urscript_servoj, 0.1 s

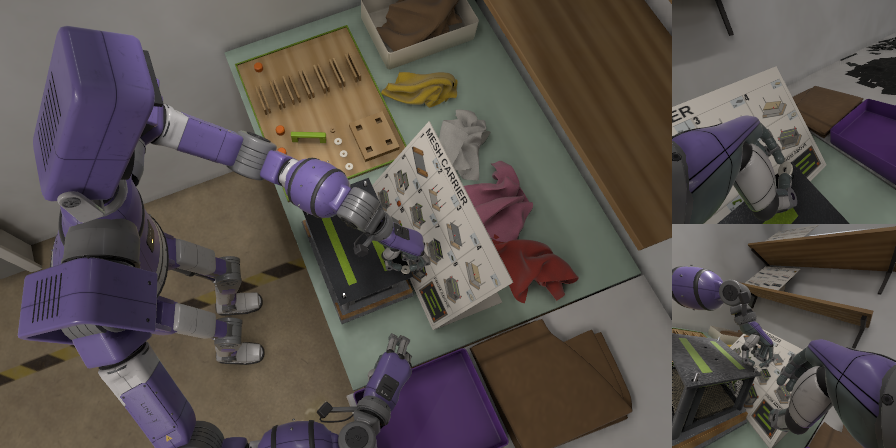R joints 43 52 -25 76 120 -58 -62, 516 -260 235, 14 53 -84, 60 63 50, 34, tips 15 23 124, 24 71 125, 6 71 125, -10 40 66. L joints 56 3 -41 75 20 -65 44, 578 -74 177, -3 -35 -94, -100 6 0, 7, tips 17 -31 106, 18 -62 108, 6 -44 64, -10 -43 57. Torso joints 504. Base. Camera 454 -413 1414, -2 35 -94, 100 -8 -5
servoj([0.7471, 0.9085, -0.4285, 1.3321, 2.1027, -1.0198, -1.0835]) # right
rq_move(166) # right
set_thumb([0.015, 0.023, 0.124]) # right
set_index([0.024, 0.071, 0.125]) # right
set_middle([0.006, 0.071, 0.125]) # right
set_ring([-0.010, 0.040, 0.066]) # right
servoj([0.9783, 0.0445, -0.7159, 1.3133, 0.3408, -1.1274, 0.7763]) # left
rq_move(237) # left
set_thumb([0.017, -0.031, 0.106]) # left
set_index([0.018, -0.062, 0.108]) # left
set_middle([0.006, -0.044, 0.064]) # left
set_ring([-0.010, -0.043, 0.057]) # left
set_torso([0.504])
set_base([0.000, 0.000, 0.0000])

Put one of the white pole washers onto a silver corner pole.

servoj([0.7481, 0.9079, -0.4284, 1.3300, 2.1030, -1.0211, -1.0845]) # right
set_thumb([0.015, 0.022, 0.124]) # right
servoj([0.9932, 0.0264, -0.7345, 1.2916, 0.3098, -1.1459, 0.7830]) # left
rq_move(255) # left
set_thumb([0.017, -0.034, 0.105]) # left
set_index([0.019, -0.058, 0.106]) # left
